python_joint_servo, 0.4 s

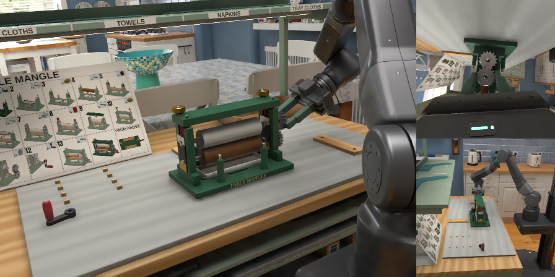R joints 33 47 74 51 94 -143, 509 -137 900, 10 87 -49, -98 0 -19, 42. Torso joints 376. Base. Camera -240 480 1184, 84 -44 -32, -49 -87 -7
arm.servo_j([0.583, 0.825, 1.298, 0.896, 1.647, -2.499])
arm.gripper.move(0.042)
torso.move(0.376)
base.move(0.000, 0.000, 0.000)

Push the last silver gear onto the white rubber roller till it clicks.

arm.servo_j([0.580, 0.821, 1.305, 0.898, 1.643, -2.500])
arm.gripper.move(0.032)
